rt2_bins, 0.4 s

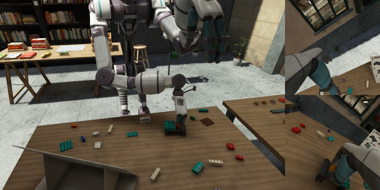R 632 150 58, 0 -2 -100, 93 -36 1, 12, tips 23 36 152, 24 81 154, 8 56 78. L 859 43 573, 0 0 -100, -100 0 0, 119, tips 21 14 152, 30 -130 154, 6 -130 154. Base. Camera 1313 -267 723, -83 23 -52, 27 96 -1

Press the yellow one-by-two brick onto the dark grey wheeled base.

0 128 127 134 128 128 128 255 127 127 128 128 128 128 128 128 128 128 128 128 128 128 128 0 128 128 128 128 128 128 128 128 128 128 128 128
